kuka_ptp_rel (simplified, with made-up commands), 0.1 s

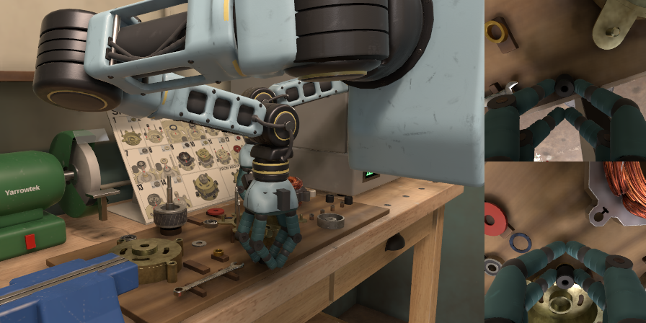R joints 87 38 -103 98 -94 76 9, 474 -139 56, 0 0 -100, -63 -78 0, 0, tips 19 -7 130, 19 8 130, -19 16 131, -19 -16 131. L joints 85 26 -110 125 -107 75 -9, 293 41 33, 0 0 -100, -36 -93 0, 16, tips 19 15 131, 19 -17 131, -19 -7 131, -19 6 131. Torso joints 764. Base. Camera -135 573 318, 67 -72 -18, -74 -68 0

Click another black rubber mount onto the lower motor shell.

R: PTP_REL {A1 0.46, A2 0.23, A3 0.29, A4 0.42, A5 0.35, A6 0.52, A7 0.08}
R: GRIP(33.4)
R: SET_thumb({thumb_x 0.0, thumb_y -3.0, thumb_z -0.1})
R: SET_index({index_x 0.0, index_y 8.3, index_z 0.0})
R: SET_middle({middle_x 0.0, middle_y 6.3, middle_z -0.2})
R: SET_ring({ring_x 0.0, ring_y -5.2, ring_z -0.1})
L: PTP_REL {A1 0.83, A2 -0.51, A3 1.07, A4 -0.65, A5 1.65, A6 0.56, A7 -2.52}
L: GRIP(0.7)
L: SET_thumb({thumb_x 0.0, thumb_y 2.0, thumb_z -1.4})
L: SET_index({index_x 0.0, index_y -0.9, index_z -1.3})
L: SET_middle({middle_x 0.0, middle_y 1.4, middle_z -2.6})
L: SET_ring({ring_x 0.0, ring_y -1.4, ring_z -2.6})
